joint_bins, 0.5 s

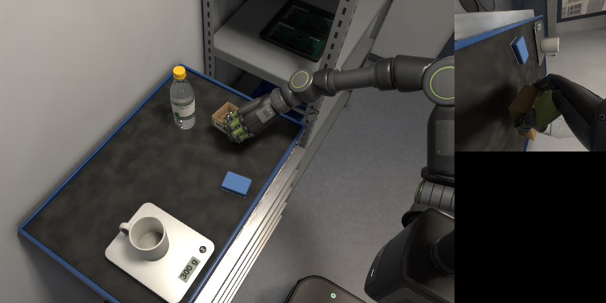R joints 156 32 3 103 34 -26 -144, 565 -157 73, 64 -8 -77, 12 99 0, 64, tips 18 8 113, 24 90 112, 6 87 114, -12 87 111, -28 85 97. Torso joints 779. Camera 286 380 912, 27 -46 -85, -84 -54 2

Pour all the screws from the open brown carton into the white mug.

129 127 127 128 128 127 130 155 127 127 128 129 130 128 128 131 129 128 129 128 128 128 128 128
